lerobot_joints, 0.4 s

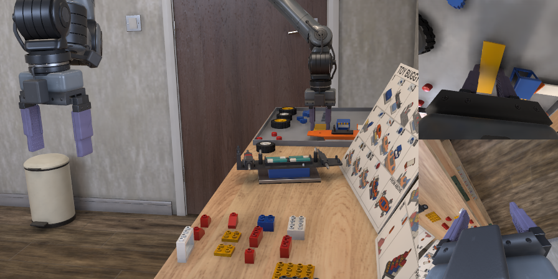R joints 2 8 34 100 18 -107 18, 359 -524 984, 0 0 -100, -94 -34 0, 94. L joints -40 45 4 86 -43 -30 -4, 134 502 780, 0 0 -100, 85 53 0, 38. Torso joints 614. Base. Camera 1164 -918 1207, -72 65 -25, 68 73 -5
{"right_j1.pos": 2.3, "right_j2.pos": 7.7, "right_j3.pos": 34.1, "right_j4.pos": 99.5, "right_j5.pos": 18.3, "right_j6.pos": -106.5, "right_j7.pos": 17.9, "right_grip.pos": 100, "left_j1.pos": -39.5, "left_j2.pos": 44.6, "left_j3.pos": 3.7, "left_j4.pos": 86.1, "left_j5.pos": -42.7, "left_j6.pos": -30.5, "left_j7.pos": -3.8, "left_grip.pos": 41, "t1.pos": 613.6, "forward.pos": 0.0, "left.pos": 0.0, "turn_left.pos": 0.0}

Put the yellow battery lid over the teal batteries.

{"right_j1.pos": 2.2, "right_j2.pos": 7.6, "right_j3.pos": 34.1, "right_j4.pos": 99.5, "right_j5.pos": 18.3, "right_j6.pos": -106.5, "right_j7.pos": 17.9, "right_grip.pos": 100, "left_j1.pos": -41.0, "left_j2.pos": 45.5, "left_j3.pos": 5.4, "left_j4.pos": 88.9, "left_j5.pos": -44.5, "left_j6.pos": -31.2, "left_j7.pos": -1.5, "left_grip.pos": 29, "t1.pos": 613.7, "forward.pos": 0.0, "left.pos": -0.1, "turn_left.pos": 0.0}
